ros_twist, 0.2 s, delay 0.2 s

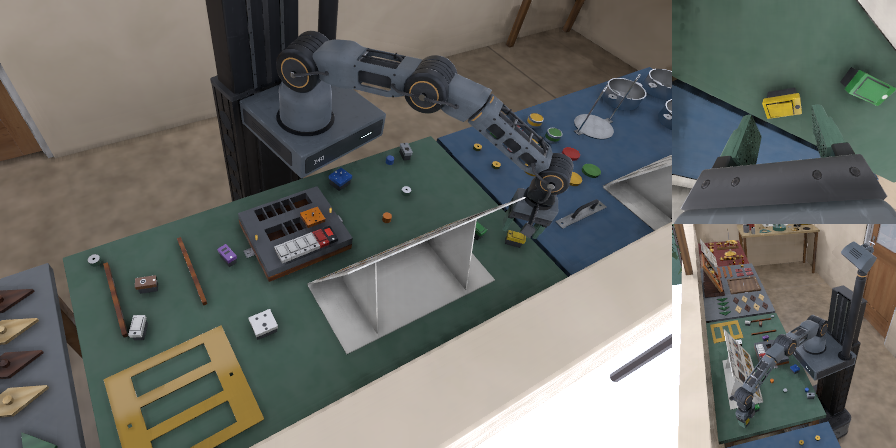R 639 246 60, 0 0 -100, -84 -54 0, 64. Base. Camera 837 -615 919, -45 44 -78, 65 76 6

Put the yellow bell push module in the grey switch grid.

twist: {linear: {x: 0.001, y: 0.001, z: -0.039}, angular: {x: 0.00, y: 0.00, z: 0.00}}
gripper: {position: 0.064}
cmd_vel: {linear: {x: 0.000, y: 0.000}, angular: {z: 0.00}}
